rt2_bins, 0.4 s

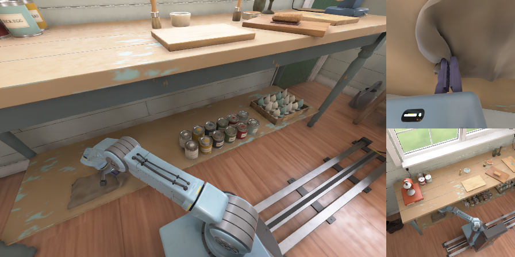R 591 380 228, -1 -18 -98, 0 98 -18, 3. Base. Camera 14 149 1016, 64 -31 -70, -43 -90 0

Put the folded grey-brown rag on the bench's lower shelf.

0 128 110 123 154 128 128 254 128 128 128
